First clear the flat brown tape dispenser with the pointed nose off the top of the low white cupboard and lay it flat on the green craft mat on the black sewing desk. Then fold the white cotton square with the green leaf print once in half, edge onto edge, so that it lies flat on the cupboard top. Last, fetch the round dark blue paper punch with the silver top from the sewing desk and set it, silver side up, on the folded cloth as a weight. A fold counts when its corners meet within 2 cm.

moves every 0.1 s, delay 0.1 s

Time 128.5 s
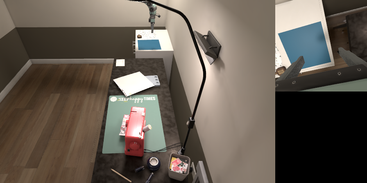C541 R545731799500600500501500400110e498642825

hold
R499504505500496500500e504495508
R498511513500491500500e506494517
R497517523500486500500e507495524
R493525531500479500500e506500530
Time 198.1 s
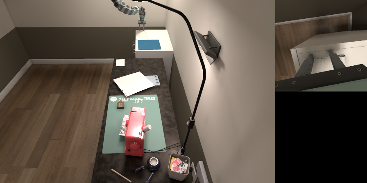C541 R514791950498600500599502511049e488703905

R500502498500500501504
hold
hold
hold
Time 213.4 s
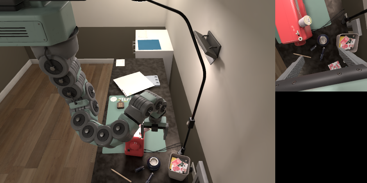C541 R526720397500600501600500492110e489652357

R505530483509502499500e479525486
R507536483511502498500e477526485
R507542485509502498500e478533493
R505546493506501498500e484534502
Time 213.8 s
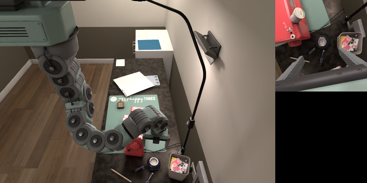C541 R528733390500599513599501490110e482661353

R503549500503501499500
R503549505
R501549508
R502549508
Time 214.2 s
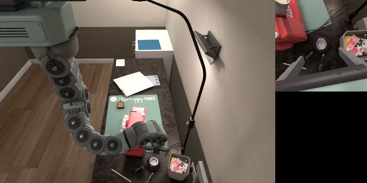C541 R529754391500598518599502489110e479674356

R502545508
R502540507
R501532507
R501524505
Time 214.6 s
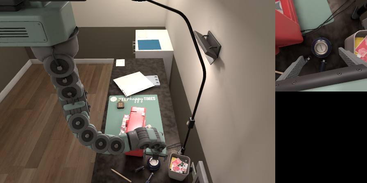C541 R529772394500598518599502489110e479684362

R500513503
hold
hold
hold
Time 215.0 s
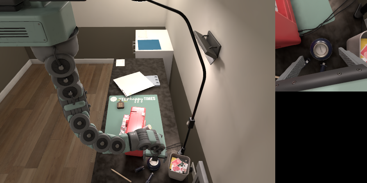C541 R529777395501598517599501489110e479687365

hold
R501510503500500499500
R501520505
R500524506
R500523505
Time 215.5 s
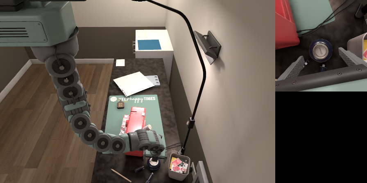C541 R530781396502598518599500489110e479689367

R500523504
R502521504
R500519504
R500516504
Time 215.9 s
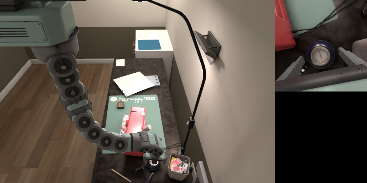C541 R530791398502598518599500488110e480694372

R500510501
R500505500
hold
R500500501500500500460
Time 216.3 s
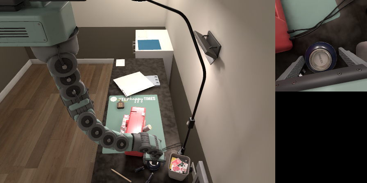C541 R530795399502598517599500488110e481696375

R499499500500500500460
R499500500500500500460
hold
R500500500500500500460
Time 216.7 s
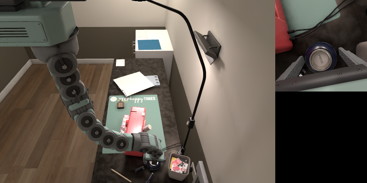C541 R530795399502598517599500489108e481696375

R500500500500500500460
R501500500500500500460
R500500500500500500490
R501498499500500500490
R501488498500500500490
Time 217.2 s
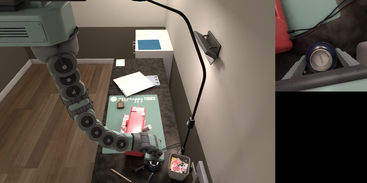C541 R530795399502598517599500489091e481696375

R501476496
R499464493e495481479
R500454492
R500450491
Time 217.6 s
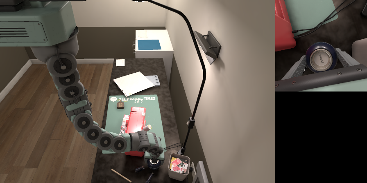C541 R530786397503599517599499488091e479692369

R500450492
R499449491
R499448491
R499449491
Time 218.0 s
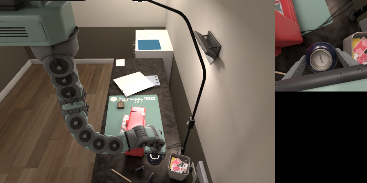C541 R529765394503599517599499488091e477681360

R500449492e504473484
R501448494e507472485
R501447496
R500449497
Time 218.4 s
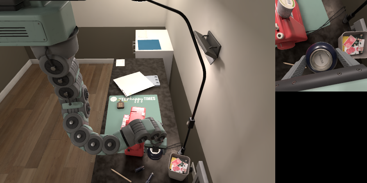C541 R529743390503599517599499488091e477670354

R501451498e511473488
R502458499e512471488
R501468500e510477492
R500482501
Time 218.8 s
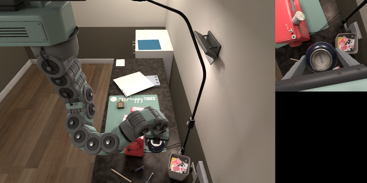C541 R529724389503599517599499488091e481659349

R500493500
hold
hold
hold
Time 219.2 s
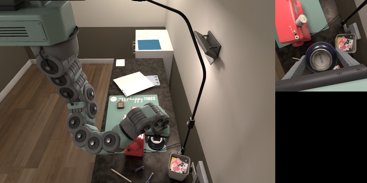C541 R529719390502598517599500489091e482656348

hold
B500504500
B500509500
B500514500
B500518500
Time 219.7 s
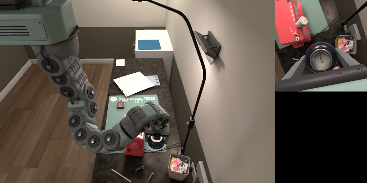C541 R529719392502598517599500489091e482656350

B500523500
B500527500
B500531500
B500535500
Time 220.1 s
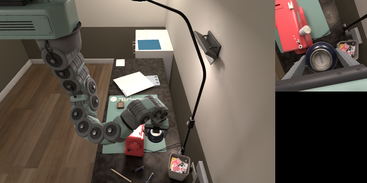C541 R528719403502598517599500489091e482656359

B500539499
B499543499
B499547500
B500551500
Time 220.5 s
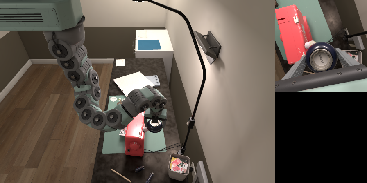C541 R528719420502598517599500488091e481656376

B500554500
B500557500
B500559500
B500562499
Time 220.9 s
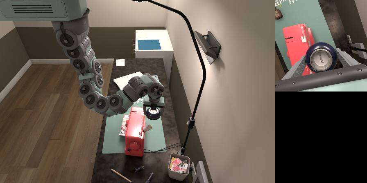C541 R528719444502598517599500488091e481656399

B499565499
B499567500
B500569500
B500570500
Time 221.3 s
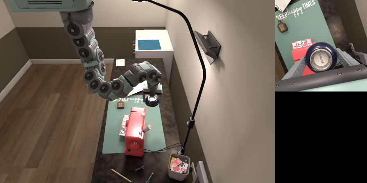C541 R527719473502598517599500488091e480656427

B500572499
B500573499
B500574500
B499574500
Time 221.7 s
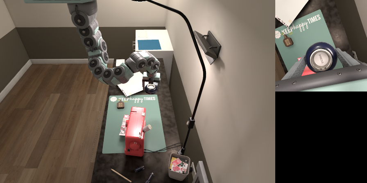C541 R527719505502598517599500488091e480656459

B499575500
B500575499
B500574499
B500573500
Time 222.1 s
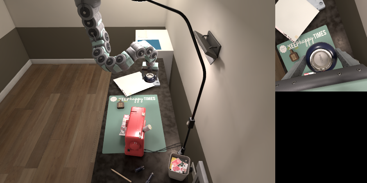C541 R526719537503598517599500488091e479656492

B499573500
B499572500
B500570499
B500568499
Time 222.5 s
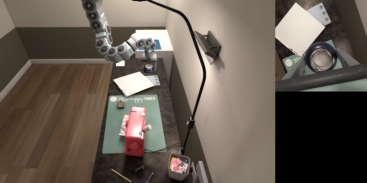C541 R525719569502598517599500488091e479656524

B500567500
B500565500
B500562500
B499559500
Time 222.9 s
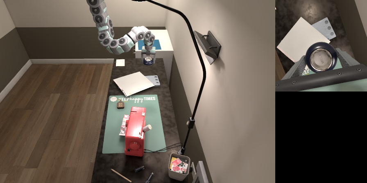C541 R525719598503598517599500488091e478656553

B499556500
B500553499
B500549499
B500546500
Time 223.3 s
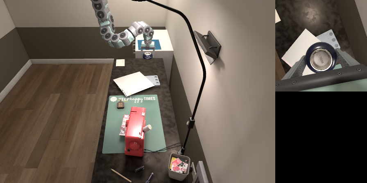C541 R525719622503598517599500488091e478656578

B500542500
B500538500
B500534500
B500531500
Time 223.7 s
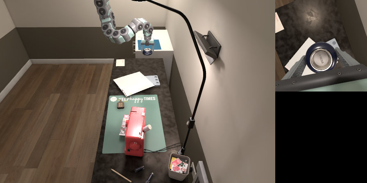C541 R525719640503598517599500488091e478656597

B500526500
B499521500
B499517500
B500513499
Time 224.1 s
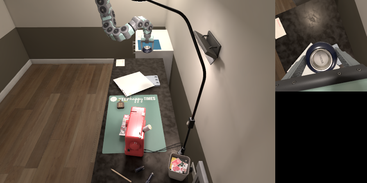C541 R524719651502598517599500488091e478656608

B501508499
hold
B500502501
B499506501
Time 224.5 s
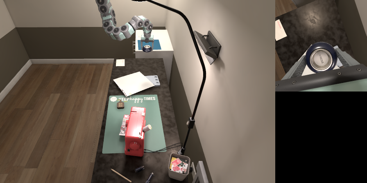C541 R525719653503598517599500487091e478656612

B500511500
B500516499
B500520500
B500524500
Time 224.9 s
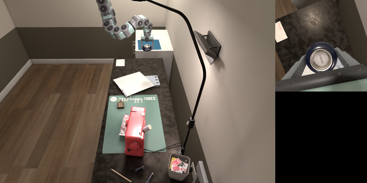C541 R524719659503598517599500487091e477656616

B500529500
B500533500
B499537500
B499541500
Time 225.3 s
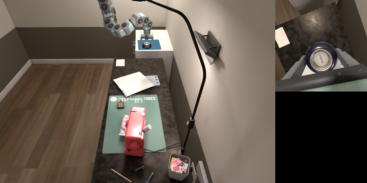C541 R524719672503598517599500488091e477656628

B500545500
B500548500
B500551500
B500555500
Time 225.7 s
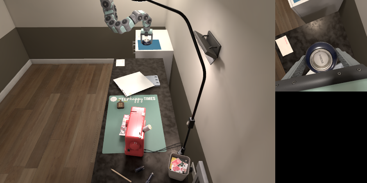C541 R524719692503598517599500487091e477656648

B500558500
B500561500
B499563500
B499566500
